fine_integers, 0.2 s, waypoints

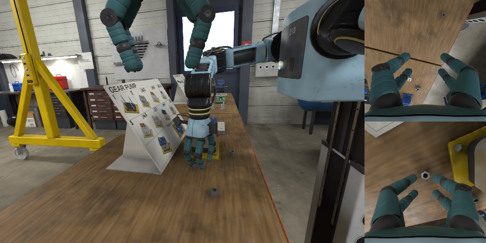R 368 119 33, 0 0 -100, -36 -93 0, 30, tips 19 -23 131, 19 23 131, -19 24 131, -19 -24 131. L 380 377 310, 0 0 -100, -96 -27 0, 57, tips 18 37 131, 19 -36 131, -19 -37 131, -19 37 131. Base. Camera 305 603 294, 22 -94 -27, -98 -22 -5
36839,11861,3347,30837,-5786,-26,3033,1859,-2336,13125,1857,2317,13119,-1857,2352,13127,-1857,-2378,13117,37968,37652,30997,-25052,18955,41,5706,1830,3680,13079,1857,-3646,13108,-1857,-3669,13131,-1857,3653,13117,0,0,0

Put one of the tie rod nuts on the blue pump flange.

36821,11820,1484,30857,-5775,45,3060,1859,-2330,13128,1857,2308,13128,-1857,2387,13134,-1857,-2368,13123,37968,37672,30985,-25051,18955,52,5815,1831,3730,13079,1857,-3662,13110,-1857,-3671,13130,-1857,3673,13116,-6,12,2
